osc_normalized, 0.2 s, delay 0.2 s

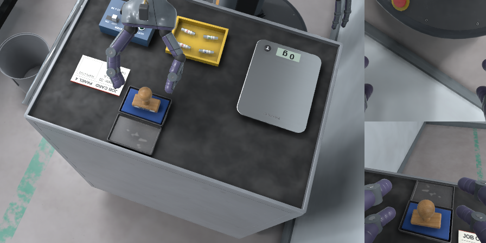R 415 -670 1079, 71 -43 -55, -52 -86 0, 90, tips 22 -55 176, 22 54 176, -22 55 176, -22 -54 176. L 132 306 436, 9 0 -100, -97 21 -9, 151, tips 22 87 176, 22 -87 176, -22 -87 176, -22 87 176. Camera 770 -781 1821, -30 18 -94, 44 90 3

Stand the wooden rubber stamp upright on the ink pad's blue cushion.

[0.041, -0.021, 0.150, 0.000, 0.000, 0.000, -0.19, 0.000, 0.000, 0.000, 0.000, 0.000, 0.000, 0.000, 0.000, 0.000, 0.000, 0.000, 0.000, 0.000, 0.000, 0.000, 0.000, 0.000, 0.000, -1.00, 0.000, 0.000, 0.000, 0.000, 0.000, 0.000, 0.000, 0.000, 0.000, 0.000, 0.000, 0.000]
